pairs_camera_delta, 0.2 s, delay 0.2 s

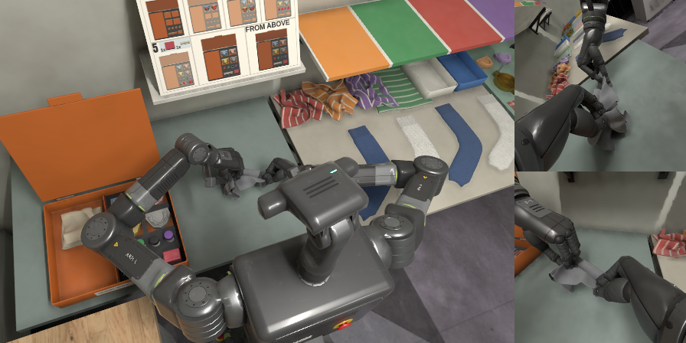R 25 32 1185, -64 54 55, -30 -83 47, 0, tips 14 42 126, 16 53 126, 6 45 63, -10 43 56, -22 42 51. L -83 20 1165, -5 50 86, -93 29 -22, 1, tips 16 -41 123, 21 -57 125, 4 -55 125, -13 -52 122, -28 -53 109. Base. Camera 1901, 7 -51 -86

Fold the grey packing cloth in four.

R: position x=+6 y=+3 z=+4 rotation rx=+0.3 ry=+0.7 rz=-1.0 grip=+1 thumb thumb_x=+2 thumb_y=+17 thumb_z=-6 index index_x=+3 index_y=-18 index_z=-7 middle middle_x=+0 middle_y=+0 middle_z=+0 ring ring_x=+0 ring_y=+0 ring_z=+0 little little_x=+0 little_y=+0 little_z=+0 | L: position x=+4 y=+4 z=+8 rotation rx=+0.1 ry=+0.0 rz=+0.0 grip=-1 thumb thumb_x=+1 thumb_y=-13 thumb_z=-5 index index_x=+0 index_y=+11 index_z=-4 middle middle_x=+0 middle_y=+5 middle_z=-2 ring ring_x=+0 ring_y=+0 ring_z=+0 little little_x=+0 little_y=+0 little_z=+0 | base forward=+0 left=+0 turn_left=+0.0
